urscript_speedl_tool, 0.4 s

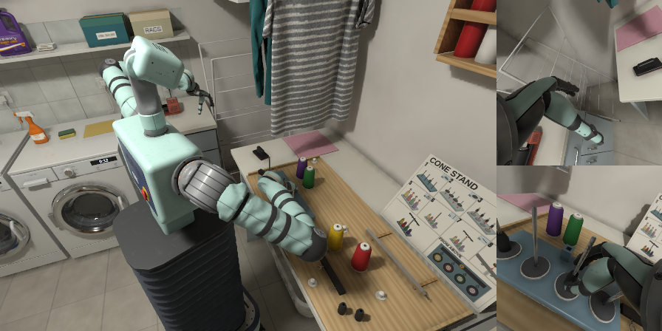R 108 778 828, -13 91 40, 95 -1 31, 35, tips 13 15 105, 20 64 106, 6 63 106. L -244 571 1248, 0 100 0, -54 0 -84, 81, tips 13 10 103, 18 -89 104, 3 -90 105. Base. Camera 861, -3 60 80, 100 6 0

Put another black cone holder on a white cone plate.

speedl(in_tool([0.071, 0.001, -0.152, 0.00, 0.00, 0.00]), a=5) # right
rq_move(142) # right
set_thumb([0.000, 0.000, 0.000]) # right
set_index([0.000, 0.000, 0.000]) # right
set_middle([0.000, 0.000, 0.000]) # right
speedl(in_tool([0.000, 0.000, 0.000, 0.00, 0.00, 0.00]), a=5) # left
rq_move(0) # left
set_thumb([0.000, 0.000, 0.000]) # left
set_index([0.000, 0.000, 0.000]) # left
set_middle([0.000, 0.000, 0.000]) # left
set_base([0.000, 0.000, 0.000])
